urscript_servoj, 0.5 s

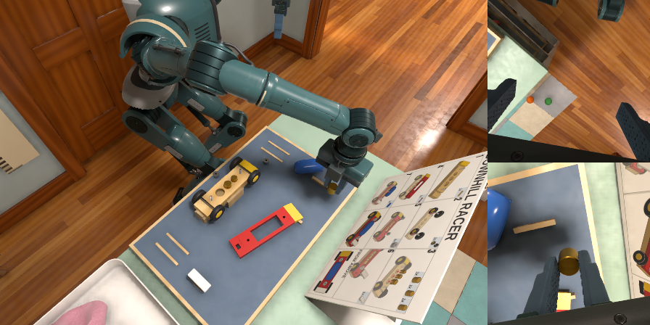R joints -55 142 24 62 -44 71 -60, 554 -426 101, 0 0 -100, 87 -50 0, 22. L joints 110 10 -72 94 -68 109 -89, 352 -15 272, 0 0 -100, 0 100 0, 110. Torso joints 269. Base. Camera 420 -870 758, -12 58 -81, 98 20 0
servoj([-0.9586, 2.4840, 0.4184, 1.0889, -0.7642, 1.2380, -1.0434]) # right
rq_move(204) # right
servoj([1.9147, 0.1810, -1.2502, 1.6453, -1.1825, 1.9056, -1.5549]) # left
rq_move(0) # left
set_torso([0.269])
set_base([0.000, 0.000, 0.0000])

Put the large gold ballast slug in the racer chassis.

servoj([-0.5269, 2.2666, 0.2000, 1.5530, -0.9305, 1.2104, -0.9145]) # right
rq_move(217) # right
set_base([0.000, 0.000, -0.0001])
